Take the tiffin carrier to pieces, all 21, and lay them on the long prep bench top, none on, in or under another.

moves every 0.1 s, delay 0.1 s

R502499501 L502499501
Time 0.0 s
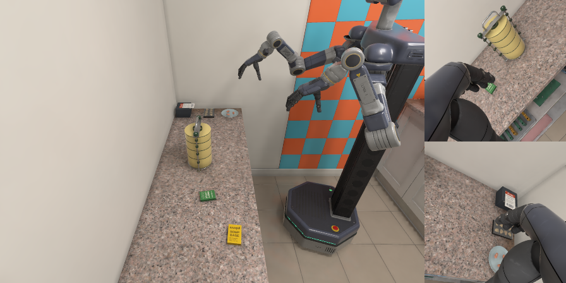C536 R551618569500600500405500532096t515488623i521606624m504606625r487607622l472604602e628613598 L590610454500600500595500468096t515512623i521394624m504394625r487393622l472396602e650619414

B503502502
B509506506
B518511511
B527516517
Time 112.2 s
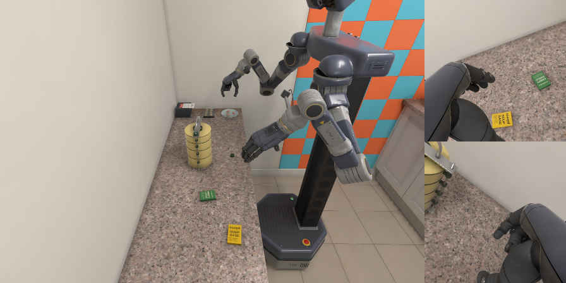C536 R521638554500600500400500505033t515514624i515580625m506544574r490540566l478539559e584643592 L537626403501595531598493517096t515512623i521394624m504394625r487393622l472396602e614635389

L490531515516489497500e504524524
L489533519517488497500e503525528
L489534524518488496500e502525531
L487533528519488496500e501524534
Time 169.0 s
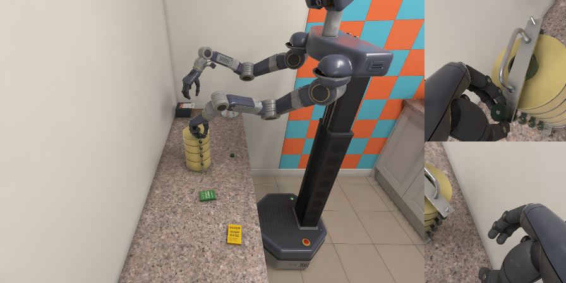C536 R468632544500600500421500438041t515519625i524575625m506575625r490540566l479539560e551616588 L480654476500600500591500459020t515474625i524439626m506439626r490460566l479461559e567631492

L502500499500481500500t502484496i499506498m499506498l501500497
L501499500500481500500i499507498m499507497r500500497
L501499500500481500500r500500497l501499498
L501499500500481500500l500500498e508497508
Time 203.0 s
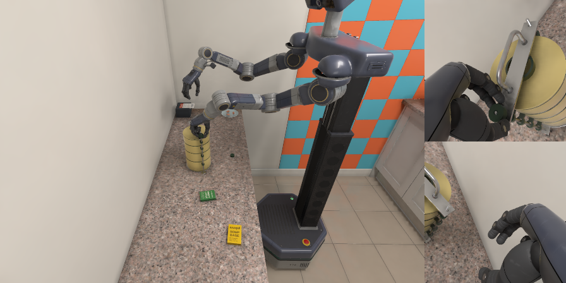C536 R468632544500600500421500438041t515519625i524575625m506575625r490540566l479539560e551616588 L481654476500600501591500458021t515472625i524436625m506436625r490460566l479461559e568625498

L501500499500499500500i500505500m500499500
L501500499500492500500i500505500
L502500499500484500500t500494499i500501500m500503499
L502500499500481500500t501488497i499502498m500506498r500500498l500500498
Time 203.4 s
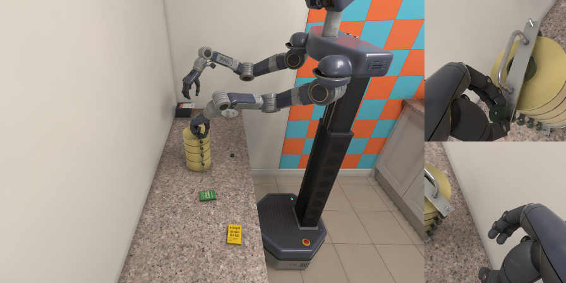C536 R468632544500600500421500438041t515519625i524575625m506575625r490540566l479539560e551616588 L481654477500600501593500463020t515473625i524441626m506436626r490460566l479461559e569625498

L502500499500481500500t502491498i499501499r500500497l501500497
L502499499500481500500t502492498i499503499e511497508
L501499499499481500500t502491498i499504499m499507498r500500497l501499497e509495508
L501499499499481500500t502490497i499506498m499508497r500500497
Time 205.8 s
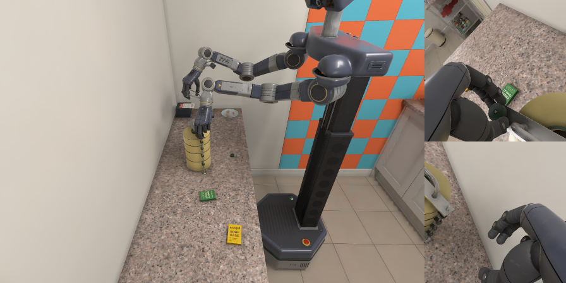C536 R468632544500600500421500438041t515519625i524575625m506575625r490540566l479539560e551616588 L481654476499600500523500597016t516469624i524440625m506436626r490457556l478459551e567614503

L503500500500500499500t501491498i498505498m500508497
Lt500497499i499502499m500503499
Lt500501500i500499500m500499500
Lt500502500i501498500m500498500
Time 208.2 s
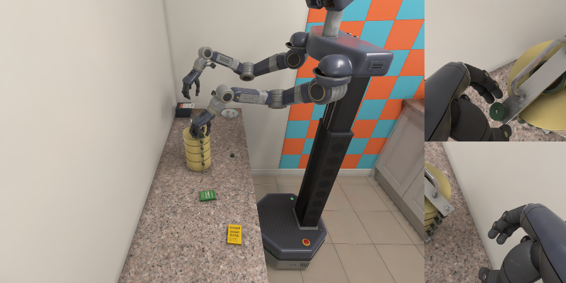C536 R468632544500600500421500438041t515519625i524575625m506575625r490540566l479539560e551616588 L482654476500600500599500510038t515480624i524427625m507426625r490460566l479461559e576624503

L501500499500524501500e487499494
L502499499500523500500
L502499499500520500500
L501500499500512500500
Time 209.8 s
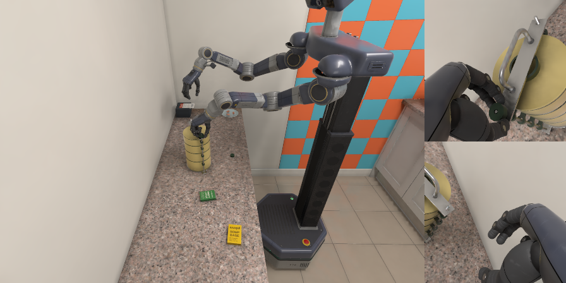C536 R468632544500600500421500438041t515519625i524575625m506575625r490540566l479539560e551616588 L482654476500600500595500468020t515472625i524438625m507436626r490460566l479461559e570624500

L501499499501499500500t500498500i500501500m500501500
L502499499501492500500t500492498i499502499m500503498r500500499l500500499
L502500498500485500500t501489497i499503499m500505498r500500497l501500497
L502500499500482500500
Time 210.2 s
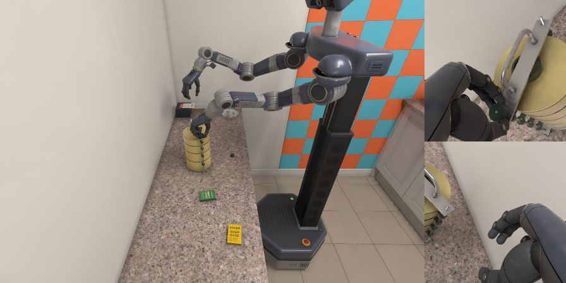C536 R468632544500600500421500438041t515519625i524575625m506575625r490540566l479539560e551616588 L482654476500600501598500479018t515470624i524438625m507436625r490460565l479461558e573624501

L501499499500481500500t501491498i499504499m499506498r500500497
L501499499500481500500r500500497l500500498e508496507
L501499498500482500500t501492498m500507498l500500498e507495507
L501499498499482500500r500500497l500500498
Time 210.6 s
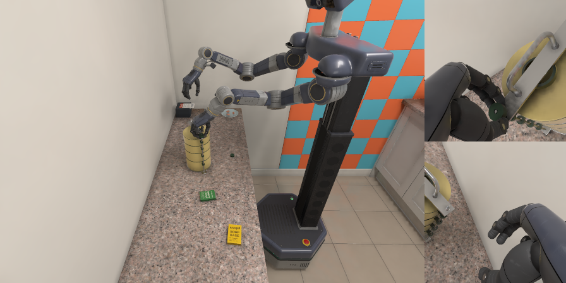C536 R468632544500600500421500438041t515519625i524575625m506575625r490540566l479539560e551616588 L482654476500600501600500508018t515470624i523438625m506436625r490460561l479461555e577623504

L501499499499481500500r500500497l500499498
L501499499500481500500
L502499499500482500500r500499498l500499498
L502499499500482500500
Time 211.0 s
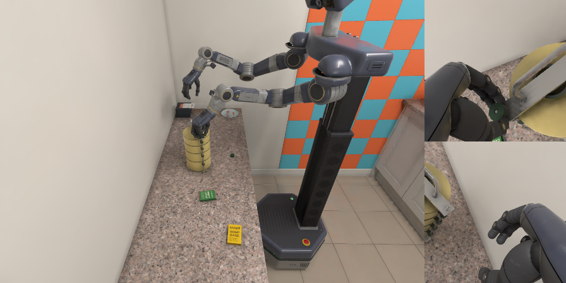C536 R468632544500600500421500438041t515519625i524575625m506575625r490540566l479539560e551616588 L482654476500600500593500536018t515470624i523438625m507436626r490460558l479459553e579622505

L502499499500481500500
L502500499500481500500t501490497i500506498m499507497r500499499l500499499
L502500499501481500500t501491498i500505499e494493502
L502499499501481500500t501490497i499505498r499499499l500499499
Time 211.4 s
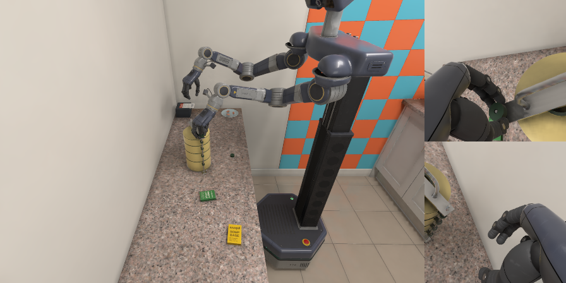C536 R468632544500600500421500438041t515519625i524575625m506575625r490540566l479539560e551616588 L482654476499600500581501558017t515470624i524439625m506436626r490459557l478459552e579622506

L502500499500482499500t501489497i499506498m500508497r499499499
L502500499500482499500t501488497
L502500499500481500500r500498499
L502500499500481500500
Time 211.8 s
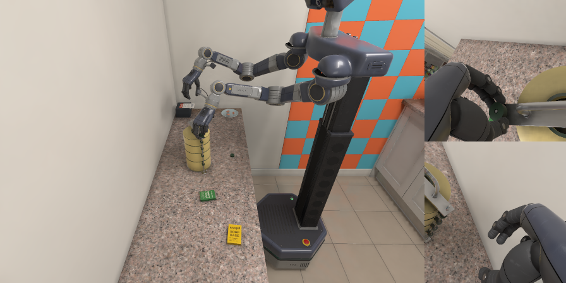C536 R468632544500600500421500438041t515519625i524575625m506575625r490540566l479539560e551616588 L482654476499600500559501581017t515470624i524439625m507436625r490458556l478458551e575619506

L502499499501482500500
L502499499501482500500
L502500499500481499500
L502499499500481499500e483487496
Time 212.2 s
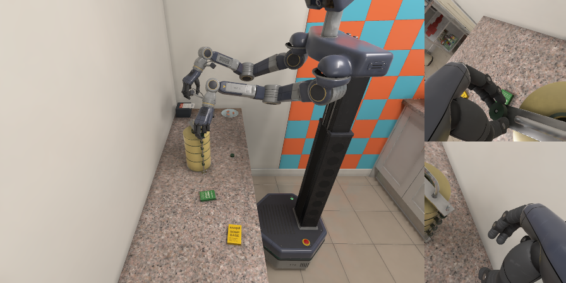C536 R468632544500600500421500438041t515519625i524575625m506575625r490540566l479539560e551616588 L482654476499600500537500593017t516469624i524439625m507436625r490457556l478458551e571617505

L503499499501483500500t500490497e485487496
L503499500501490500500t500488497i498506498
hold
hold
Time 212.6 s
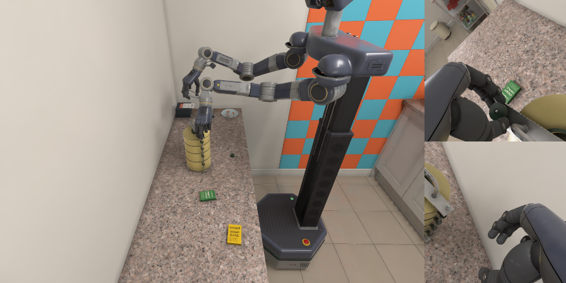C536 R468632544500600500421500438041t515519625i524575625m506575625r490540566l479539560e551616588 L482654476500600500517500599017t515469624i524439625m507436625r490457556l478458551e566613503

L502499500500500500500
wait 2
Lt501491498i499505499m499506498
Lt500497499i500502499m500502499
Lt500501500i500499500m500499500
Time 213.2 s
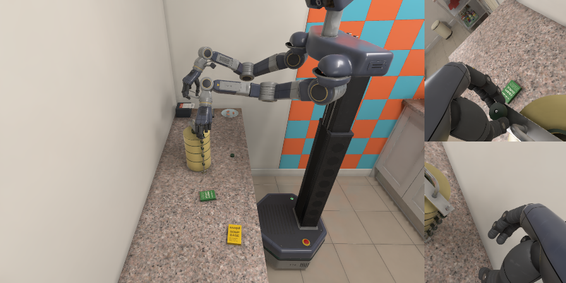C536 R468632544500600500421500438041t515519625i524575625m506575625r490540566l479539560e551616588 L482654476500600500516501599017t515470624i524438625m506436626r490457556l478458551e566613503

Lt500502500i500498500m500498500
L502500499t500503500i500497500m500497500
Lt500504500i500496500m500496500
Lt500508500i500490500m500492500r500502503l501502503
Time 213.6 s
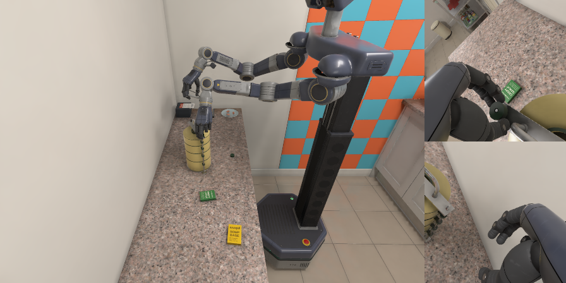C536 R468632544500600500421500438041t515519625i524575625m506575625r490540566l479539560e551616588 L482654476500600500517500599024t515473624i524434625m507432626r490457556l478458551e566613503

Li500492500m500495500r500504505l500501503
Li500495500r500501505l500502505
Lr500501503l500501503
L501499499500501500500r500500502
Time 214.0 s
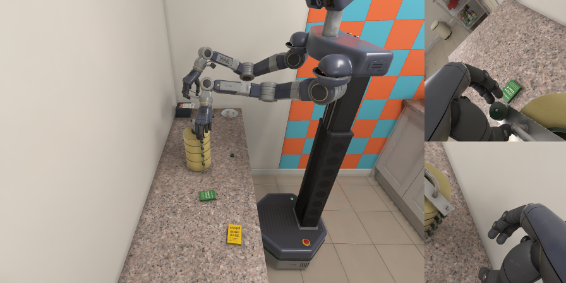C536 R468632544500600500421500438041t515519625i524575625m506575625r490540566l479539560e551616588 L482654476500600500517500599037t515479624i524427625m507427626r490459561l478460556e566613503

L502499499500508500500r500500502l500500502
L502499499500516500500r500500502
L502499500501526500500r500500502
L502500500501533500500r500500502l501500502e522512507
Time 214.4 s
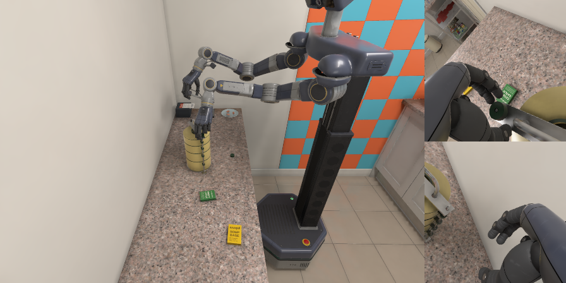C536 R468632544500600500421500438041t515519625i524575625m506575625r490540566l479539560e551616588 L482654476501600500540499592037t515479624i524427625m507427626r490460564l478460558e571616505

L501500499500535501500r500500502e520510506
L501499498500535501500r500500502
L501499498500533501500
L501500498499532500500
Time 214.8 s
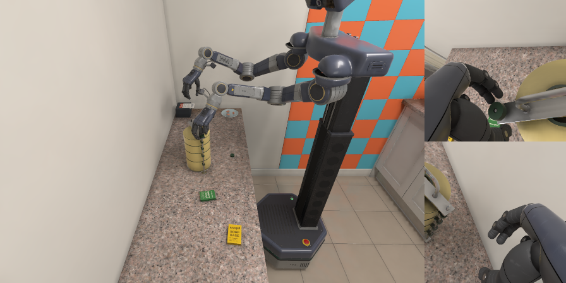C536 R468632544500600500421500438041t515519625i524575625m506575625r490540566l479539560e551616588 L482654476500600501581500559037t515479624i524427625m507427626r490460566l479460559e579620506

L501500499499531500500
L502500499500530500500
L502499498500528500500e493500497
L501499498500527501500e490499496
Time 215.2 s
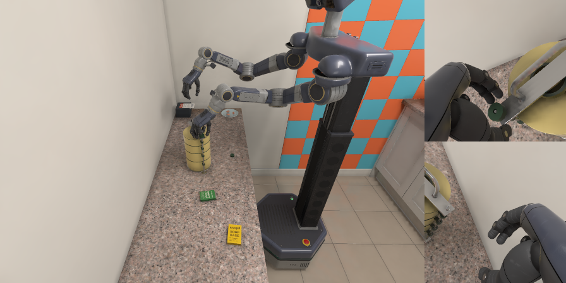C536 R468632544500600500421500438041t515519625i524575625m506575625r490540566l479539560e551616588 L482654476500600500598500522037t515479624i524427625m507427626r490460566l479460559e579622506

L501499499501526501500
L502500498500525500500
L501500499500523500500
L501500499500521500500
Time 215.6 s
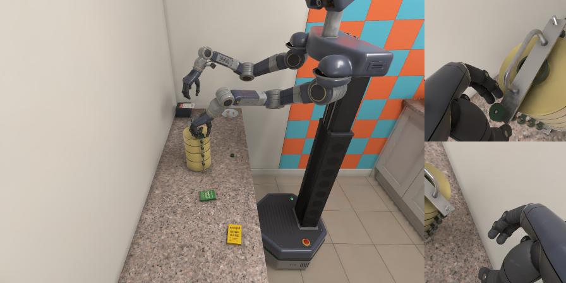C536 R468632544500600500421500438041t515519625i524575625m506575625r490540566l479539560e551616588 L482654476499600500598501479037t515479624i524427625m507427626r490460566l479460559e573623502

L501500499500513500500
hold
hold
L502499499t500495500i500504500m500506499
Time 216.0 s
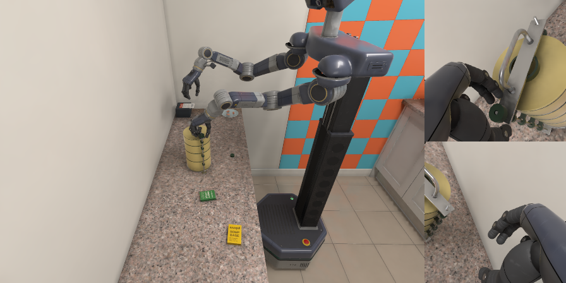C536 R468632544500600500421500438041t515519625i524575625m506575625r490540566l479539560e551616588 L482654476499600500595501467037t515479624i524427625m507427626r490460566l479460559e570623501

Li500505500
Lt500495500i500505500m500506500
Lt500495500i500505500m500505500
Li500505500m500505500
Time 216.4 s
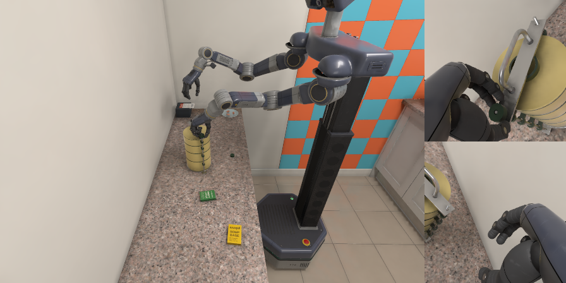C536 R468632544500600500421500438041t515519625i524575625m506575625r490540566l479539560e551616588 L482654476499600500595501468025t515474624i524433625m507434625r490460566l479460559e571623501

Lt500496500i500505500m500506500
Lt499500500i500506500m500505500
Li500506500m499500500
L501500499500499500500i500506500
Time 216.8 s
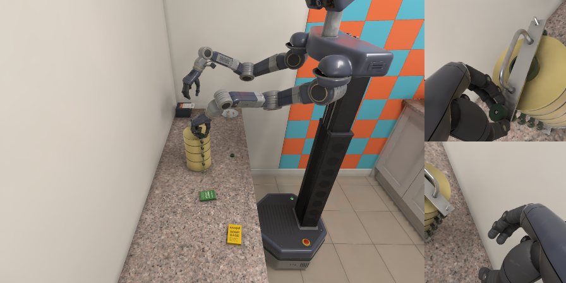C536 R468632544500600500421500438041t515519625i524575625m506575625r490540566l479539560e551616588 L482654476499600500595501468020t515473625i524439626m507437626r490460566l479460559e571623501

L502500499500492500500t500495499i499501499m500503499e504496504
L502500499500485500500t501490498i499503499m500506498r500500498l500500499
L502500499500482500500r500500497l500500497
L501500499500481500500t502490498i499504499m500507498
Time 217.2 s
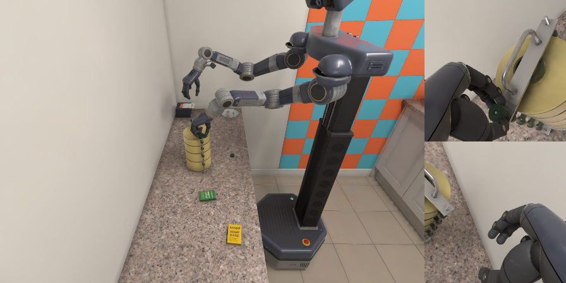C536 R468632544500600500421500438041t515519625i524575625m506575625r490540566l479539560e551616588 L482654476500600500598500483018t515471624i524440626m506437626r490460565l479460559e573622502

L501500498500481500500r500500497
L501499499500482500500i499504498r500500497l501499498
L502500499500482500500t501489497i499505498m499508497l501499498
L502500499500481500500t501488497r500500497l501499498
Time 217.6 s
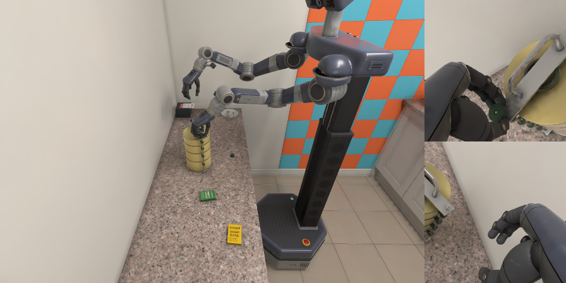C536 R468632544500600500421500438041t515519625i524575625m506575625r490540566l479539560e551616588 L482654476499600500599501515017t515471625i524440625m507437626r490460561l479460555e578622505

L502499499500481500500t501490497l500500498e503494505
L502499498500482500500t502489497r500499497l500500498
L502500498500482500500t502488496i499506498m500509496l500500498
L502499499500481500500r500499498l500499498
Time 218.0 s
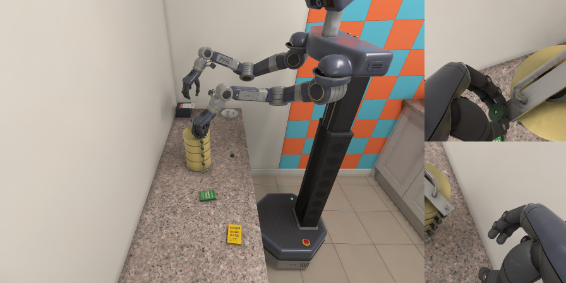C536 R468632544500600500421500438041t515519625i524575625m506575625r490540566l479539560e551616588 L482654476499600500591501542017t516470624i524440625m506437626r490459558l479459553e580620507

L502499499500481499500t501488497
L502500499501481499500r499499499
L503499499501481500500
L503499499500482500500
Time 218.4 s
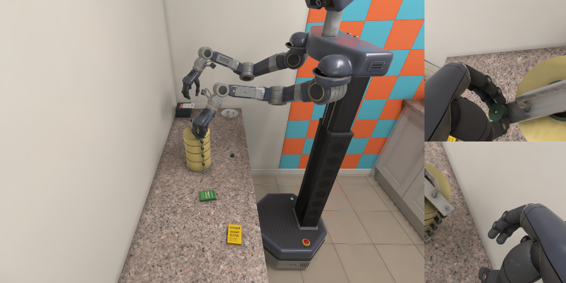C536 R468632544500600500421500438041t515519625i524575625m506575625r490540566l479539560e551616588 L482654476500600500577500564017t516470624i524440625m507437626r490458557l479458551e579620507

L502500499500482500500r500499499
L502500500500481500500e488492499
L502499500501481499500
L502499500501481499500
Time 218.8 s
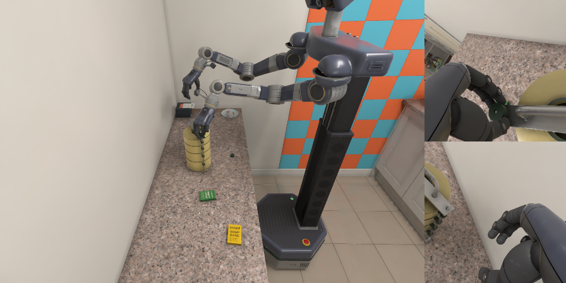C536 R468632544500600500421500438041t515519625i524575625m506575625r490540566l479539560e551616588 L482654476499600500553500585017t516470624i524440625m507437626r490457556l478458551e574617506

L502500500500482500500
L502499500500482500500
L502499500501481499500
L502500501501483499500
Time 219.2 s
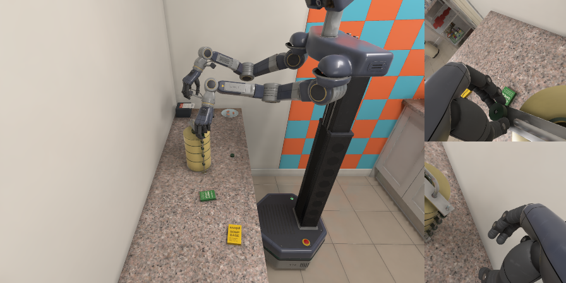C536 R468632544500600500421500438041t515519625i524575625m506575625r490540566l479539560e551616588 L482654476500600500526501597017t516470624i524440625m507437626r490457556l478458551e568614504

L502500501501490500500
hold
hold
Lt501491498i499505499m499508497
Lt500497499i500502499m500503499
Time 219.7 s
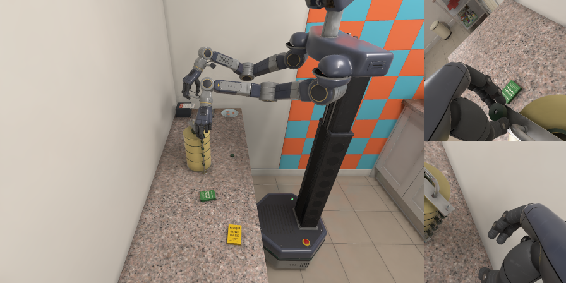C536 R468632544500600500421500438041t515519625i524575625m506575625r490540566l479539560e551616588 L482654476499600500517500599017t516470624i524439626m506437626r490457556l478458551e566613503

Lt500501500i500499500m500499500
Lt500502500i500498500m500498500
Lt500503500i500497500m500497500
L502500500t500505500i500496500m500497500
Lt500508500i500489499m500491499r500500503l500501502
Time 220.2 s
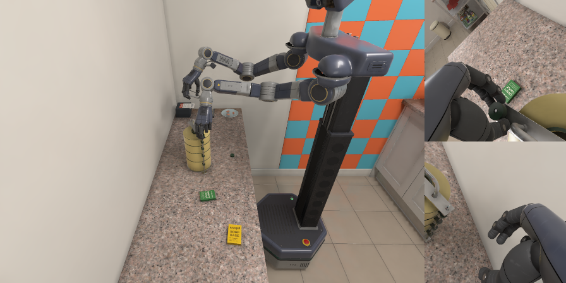C536 R468632544500600500421500438041t515519625i524575625m506575625r490540566l479539560e551616588 L482654476500600500517500598023t515473624i525436626m507433626r490457556l478458551e566613504

Lt500506500i499488499m500491499r500501504l500502505
Li499493500m500495499r500502507l500501504
L501499498i499499501m499500500r500501504
L501499498500501500500m500502500r500499503l500500502
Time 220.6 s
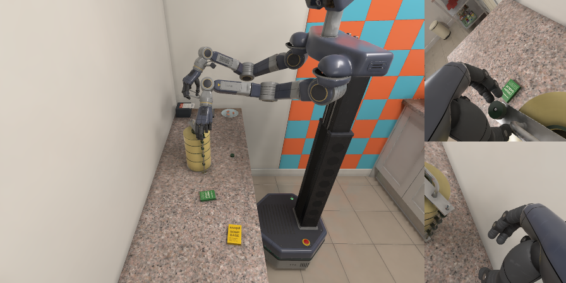C536 R468632544500600500421500438041t515519625i524575625m506575625r490540566l479539560e551616588 L482654476500600500518500598039t515479624i524425625m507425625r490459562l478460555e566613504

L502499498500507500500i500502500r500500502
L502500499500516500500r500500502e512505505
L502500500500526500500l500500502e519508507
L502499499500533500500r500500502e521511506
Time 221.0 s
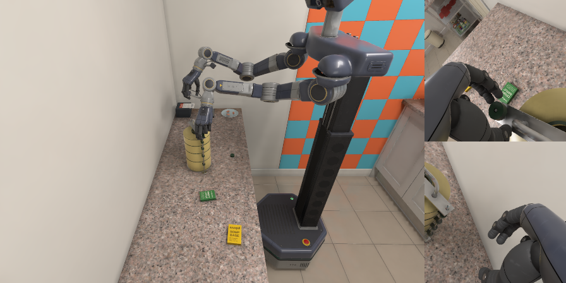C536 R468632544500600500421500438041t515519625i524575625m506575625r490540566l479539560e551616588 L482654476500600500534500594038t515480624i524427625m507427625r490459564l478460557e572615506

L501499499500535501500r500501501l501500501e520510505
L501499499500535501500r500501501l501500501
L501499499500533500500
L501499499500532500500l500501501
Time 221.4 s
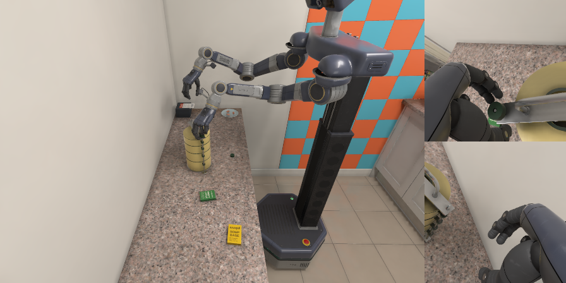C536 R468632544500600500421500438041t515519625i524575625m506575625r490540566l479539560e551616588 L482654476500600501577500563038t515480624i524427625m507427625r490460566l479460559e579619507

L501500499500531501500
L501500499500530501500
L502499499500528500500e492499497
L502499499500527500500e489498496
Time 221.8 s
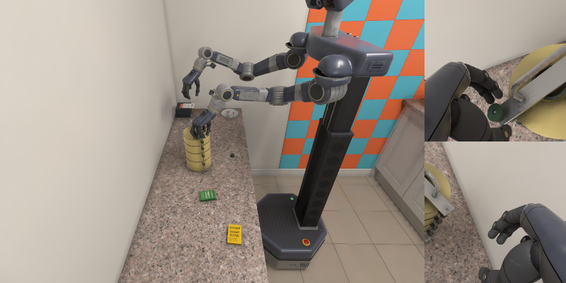C536 R468632544500600500421500438041t515519625i524575625m506575625r490540566l479539560e551616588 L482654477500600501598500522038t515480624i524427625m507427625r490460566l478461560e579620506

L501499499500526500500e486500494
L501500498500525500500e485501492
L501499498500523501500e484501491
L501500499500521500500e485501491
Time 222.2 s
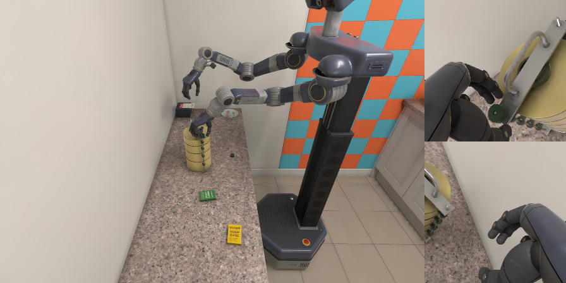C536 R468632544500600500421500438041t515519625i524575625m506575625r490540566l479539560e551616588 L482654477500600500599500487038t515480624i524427625m507427625r490460566l478461560e574620504

L502500499500513500500e489500494
hold
hold
L501499499t500496500i500504500m500504500
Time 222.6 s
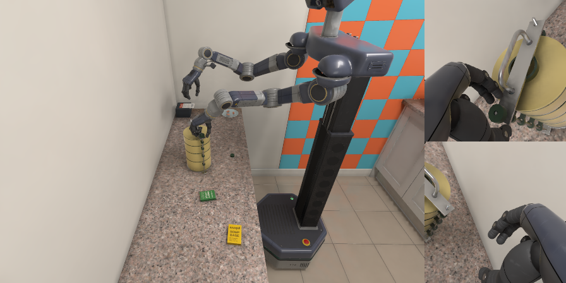C536 R468632544500600500421500438041t515519625i524575625m506575625r490540566l479539560e551616588 L482654476500600500595500467038t515480624i524427625m507427625r490460566l478461560e571620502

Lt500495500i500505500m500505500
Li500505500m500505500
Lt500496500i500505500m500505500
Lt500496500i500505500m500505500
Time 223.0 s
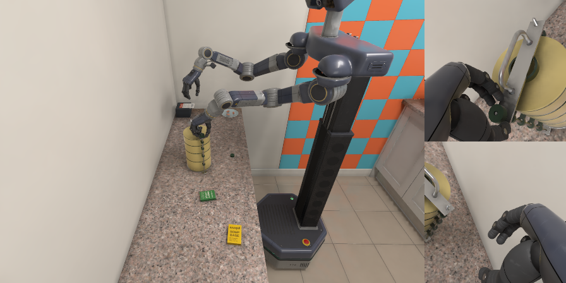C536 R468632544500600500421500438041t515519625i524575625m506575625r490540566l479539560e551616588 L482654476500600500595501468028t515475624i524432625m507432625r490460566l478461560e571620502

Lt500496500i500505500m500505500
Lt499501500i500505500m500505500
Li500505500m500505500
L501500499500499500500i500506500m500500499
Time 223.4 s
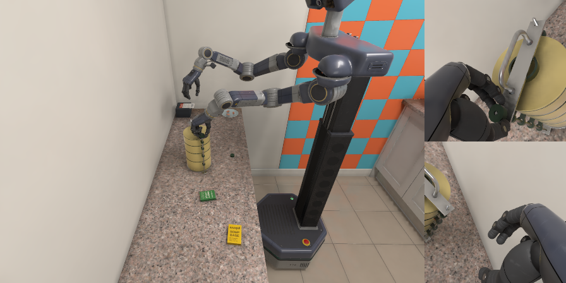C536 R468632544500600500421500438041t515519625i524575625m506575625r490540566l479539560e551616588 L482654476500600500595501468021t515474625i524439626m507437626r490460566l478461560e571620502

L501500499500492500500i500506500
L502500499500485500500t500496499i500502499m500503499
L502500498500482500500t501491498i499503498m499506499r500500498l501500498
L502500498500481500500t501493498i499502498m499505499r500500497
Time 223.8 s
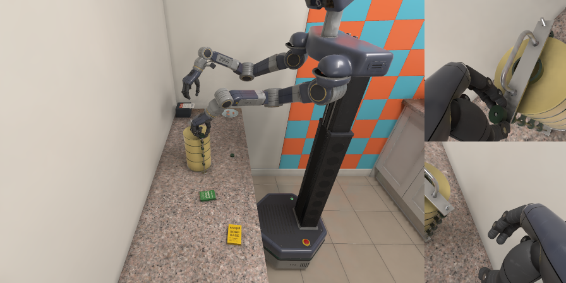C536 R468632544500600500421500438041t515519625i524575625m506575625r490540566l479539560e551616588 L482654477500600500598501483019t515474624i524442626m507438625r490460566l478461560e574621504

L502500498500481500500t501493499i499503499m499505498l501500497
L502500498500482500500t501493499i499504499m500506498r500500497e508495506
L502499499500482500500t501492499m500507498r500500497l501500497
L502499499500481500500t501491498i499506498m500508497r500500497
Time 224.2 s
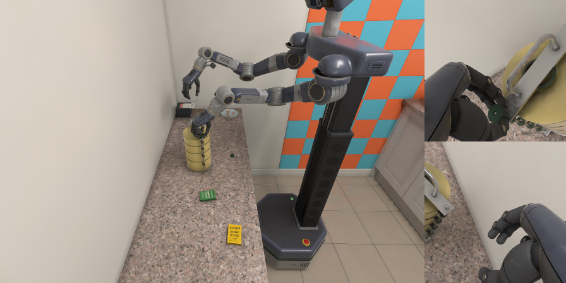C536 R468632544500600500421500438041t515519625i524575625m506575625r490540566l479539560e551616588 L482654477499600501600501508017t515472624i524441625m506438625r490460563l479461557e578620506

L502499499500481500500t501490498r500500497l500500498
L502500499500481499500t501490497m499509496r500499497l500500498
L502500499500481499500l500499498
L503500499500482500500r500499498l500499498
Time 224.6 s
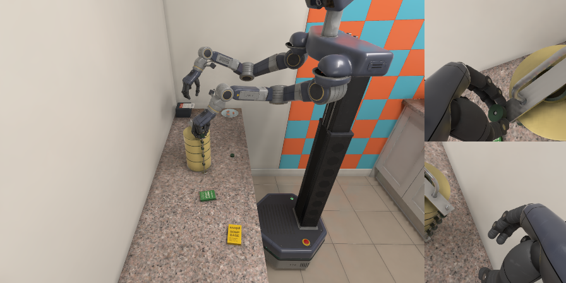C536 R468632544500600500421500438041t515519625i524575625m506575625r490540566l479539560e551616588 L482654476500600500592500540016t515471624i524442625m506438625r490460559l479461553e580619508

L503500499500482500500m500509497
L503500499500481499500
L503500499500481499500t500490498r499499499l500499499
L502500499500481499500e491494500
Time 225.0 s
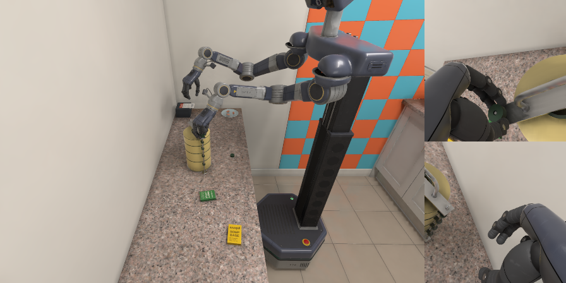C536 R468632544500600500421500438041t515519625i524575625m506575625r490540566l479539560e551616588 L482654476499600500579501561016t515471624i524441625m506438626r490459557l479460552e579618507

L503500499501481499500
L503500500501481500500r500499499l500499499
L503500500500482500500
L503500500500482499500
